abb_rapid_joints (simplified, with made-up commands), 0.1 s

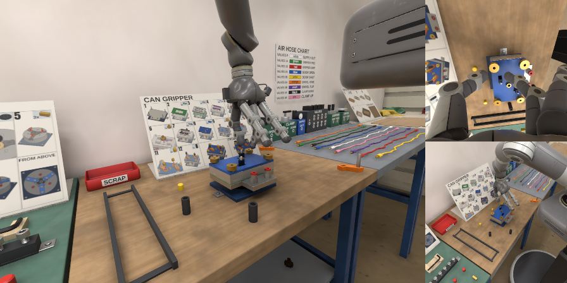R joints -71 55 -61 120 47 63 120, 464 160 118, -8 -2 -100, -97 -23 8, 34, tips 0 -30 176, 30 123 158, 0 28 178, -30 123 158. Torso joints 901. Base. Camera -57 367 241, 96 -19 -22, -21 -98 -6
MoveAbsJ [-71.4,55.5,-61.1,120.4,47.2,63.3,119.8], v10, fine, tool0;
g_MoveTo 34.0;
Set_thumb [0.0,-29.8,175.8];
Set_index [30.3,123.2,158.4];
Set_middle [0.0,27.5,178.4];
Set_ring [-30.3,123.0,158.4];
Set_torso [901.1];
Set_base [0.0,0.0,0.0];

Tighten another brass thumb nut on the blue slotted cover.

MoveAbsJ [-75.4,52.0,-59.9,120.5,43.3,60.1,112.3], v200, fine, tool0;
g_MoveTo 34.4;
Set_thumb [0.0,-29.5,175.8];
Set_index [30.3,123.7,158.4];
Set_middle [0.0,27.7,178.3];
Set_ring [-30.3,123.8,157.6];
